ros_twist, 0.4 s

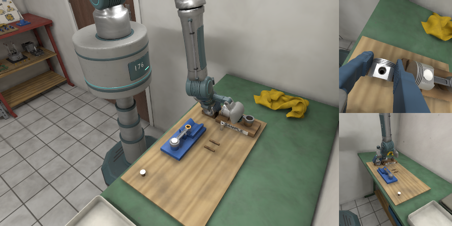R 540 50 53, 8 62 -78, 100 -6 5, 51. Camera 802 -681 675, -44 62 -65, 83 55 -4

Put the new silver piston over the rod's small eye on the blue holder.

twist: {linear: {x: -0.005, y: -0.051, z: 0.064}, angular: {x: 0.00, y: 0.00, z: 0.00}}
gripper: {position: 0.041}
